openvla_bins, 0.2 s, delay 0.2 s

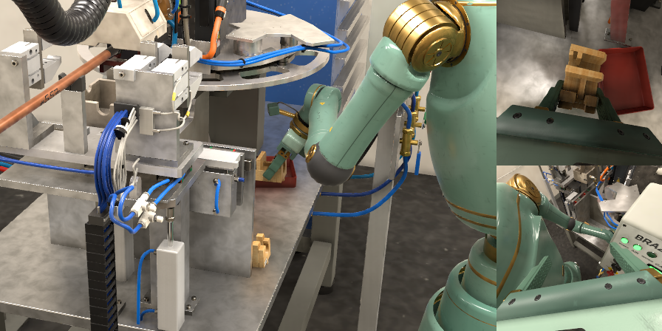R 448 -390 1687, -68 73 -8, -54 -42 72, 110. L 57 7 1952, -53 71 46, 26 -38 89, 57. Camera 904, 3 -91 -42

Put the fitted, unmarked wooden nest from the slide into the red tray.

128 128 128 128 128 128 255 127 116 161 127 134 128 107
